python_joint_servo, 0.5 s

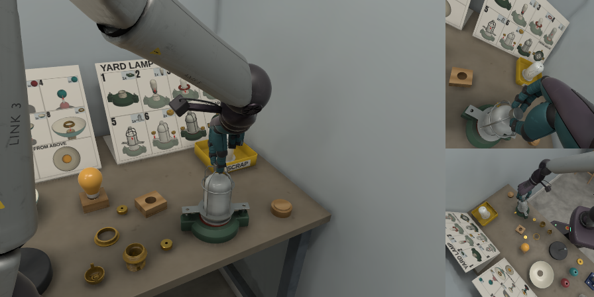R joints 5 17 -9 106 49 43 -84, 530 -3 178, 0 0 -100, 79 62 0, 16, tips 15 30 124, 24 60 125, 6 61 125, -10 43 56, -22 42 51. Torso joints 586. Camera 6 -278 558, 77 39 -50, 48 -87 6
arm.servo_j([0.082, 0.305, -0.160, 1.846, 0.854, 0.742, -1.464])
arm.gripper.move(0.016)
arm.move_thumb(0.015, 0.030, 0.124)
arm.move_index(0.024, 0.060, 0.125)
arm.move_middle(0.006, 0.061, 0.125)
arm.move_ring(-0.010, 0.043, 0.056)
arm.move_little(-0.022, 0.042, 0.051)
torso.move(0.586)

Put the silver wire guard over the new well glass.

arm.servo_j([0.084, 0.305, -0.158, 1.849, 0.856, 0.738, -1.468])
arm.gripper.move(0.001)
arm.move_thumb(0.016, 0.044, 0.120)
arm.move_index(0.022, 0.052, 0.123)
arm.move_middle(0.005, 0.055, 0.123)
arm.move_little(-0.021, 0.042, 0.051)
